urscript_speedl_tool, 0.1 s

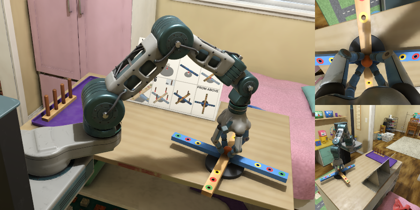R 298 693 891, 0 100 0, -24 0 97, 27, tips 0 -25 157, 22 0 157, 0 21 157, -24 0 157. Base. Camera 773, 4 51 86, 100 -7 0

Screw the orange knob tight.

speedl(in_tool([0.000, 0.000, 0.000, -0.03, 0.00, 2.04]), a=5)
rq_move(235)
set_thumb([0.000, 0.000, 0.000])
set_index([0.000, 0.000, 0.000])
set_middle([0.000, 0.000, 0.000])
set_ring([0.000, 0.000, 0.000])
set_base([0.000, 0.000, 0.00])
